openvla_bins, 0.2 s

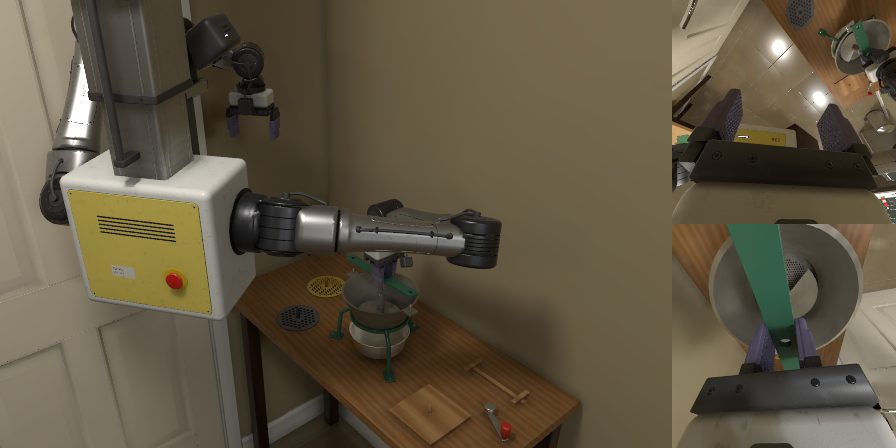R 123 131 1546, -1 87 48, -79 29 -54, 28. L -199 -224 1449, 1 89 46, 97 11 -23, 94. Base. Camera 1069, -1 -89 -46

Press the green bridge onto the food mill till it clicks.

129 130 128 129 126 128 3 128 128 128 128 128 128 255 128 128 128
